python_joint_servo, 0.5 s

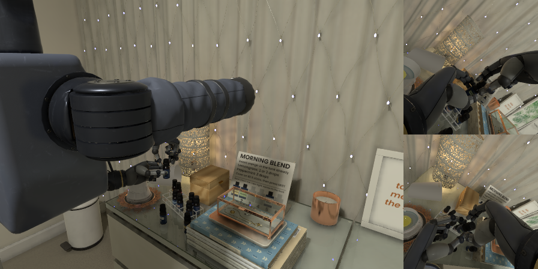R joints 90 7 -102 111 53 -98 120, 447 43 205, 1 0 -100, 97 -24 1, 31, tips 10 23 124, 24 67 125, 8 71 125, -10 42 58, -22 41 52. L joints 49 47 -110 118 115 64 26, 443 47 171, 43 -90 -2, -90 -43 -1, 18, tips 15 -30 124, 24 -64 125, 7 -64 126, -10 -43 56, -22 -42 50. Torso joints 750. Base. Camera -145 -527 545, 78 55 -28, 57 -82 -1
right.servo_j([1.565, 0.120, -1.777, 1.942, 0.923, -1.709, 2.091])
right.gripper.move(0.031)
right.move_thumb(0.010, 0.023, 0.124)
right.move_index(0.024, 0.067, 0.125)
right.move_middle(0.008, 0.071, 0.125)
right.move_ring(-0.010, 0.042, 0.058)
right.move_little(-0.022, 0.041, 0.052)
left.servo_j([0.857, 0.814, -1.918, 2.057, 2.012, 1.118, 0.449])
left.gripper.move(0.018)
left.move_thumb(0.015, -0.030, 0.124)
left.move_index(0.024, -0.064, 0.125)
left.move_middle(0.007, -0.064, 0.126)
left.move_ring(-0.010, -0.043, 0.056)
left.move_little(-0.022, -0.042, 0.050)
torso.move(0.750)
base.move(0.000, 0.000, 0.000)

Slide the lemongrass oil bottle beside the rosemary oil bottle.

right.servo_j([1.610, 0.215, -1.806, 2.031, 0.866, -1.517, 1.868])
right.gripper.move(0.039)
right.move_thumb(0.015, 0.020, 0.124)
right.move_index(0.023, 0.073, 0.126)
right.move_middle(0.007, 0.074, 0.125)
right.move_ring(-0.010, 0.040, 0.065)
right.move_little(-0.022, 0.040, 0.058)
left.servo_j([0.860, 0.814, -1.917, 2.066, 2.019, 1.119, 0.440])
left.gripper.move(0.003)
left.move_thumb(0.018, -0.059, 0.112)
left.move_index(0.022, -0.048, 0.119)
left.move_middle(0.005, -0.047, 0.118)
left.move_ring(-0.010, -0.043, 0.055)
left.move_little(-0.021, -0.041, 0.051)
torso.move(0.748)
